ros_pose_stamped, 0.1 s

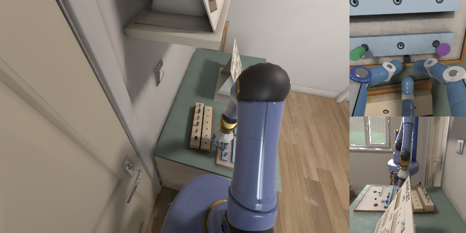R 421 35 44, -5 -6 -100, -84 54 1, 19, tips 0 -17 147, 16 9 146, -15 9 146. Base. Camera 10 172 783, 57 17 -80, 28 -96 0
pose: {position: {x: 0.4213, y: 0.0353, z: 0.0436}, orientation: {x: 0.480, y: -0.877, z: 0.014, w: 0.037}}
gripper: {position: 0.0191}
thumb: {thumb_x: 0.0000, thumb_y: -0.0174, thumb_z: 0.1469}
index: {index_x: 0.0155, index_y: 0.0087, index_z: 0.1461}
middle: {middle_x: -0.0152, middle_y: 0.0087, middle_z: 0.1463}
base: {forward: 0.0000, left: 0.0000, turn_left: 0.000}

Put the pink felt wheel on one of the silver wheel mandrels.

pose: {position: {x: 0.4208, y: 0.0341, z: 0.0304}, orientation: {x: 0.479, y: -0.877, z: 0.014, w: 0.036}}
gripper: {position: 0.0194}
index: {index_x: 0.0158, index_y: 0.0088, index_z: 0.1462}
middle: {middle_x: -0.0156, middle_y: 0.0088, middle_z: 0.1464}
